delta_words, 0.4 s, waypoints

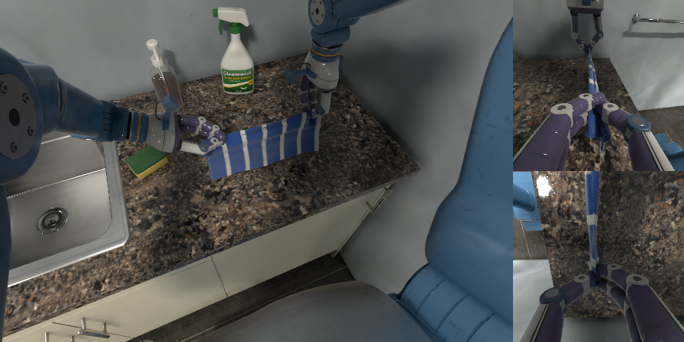R 136 458 493, 0 100 0, -41 0 91, 0, tips 0 -9 145, 12 3 146, -12 2 147. L -82 458 399, 88 44 19, 22 -1 -98, 0, tips 0 3 146, 12 1 145, -12 -6 148. Camera 631, 1 82 57, 100 -1 0

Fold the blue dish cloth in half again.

R left 12 down 8 away 22 tipaway 0t500528483i500478487m500476486 L left 12 down 46 away 28 tipnear 2 tipleft 7t500471480i500518489m500526485
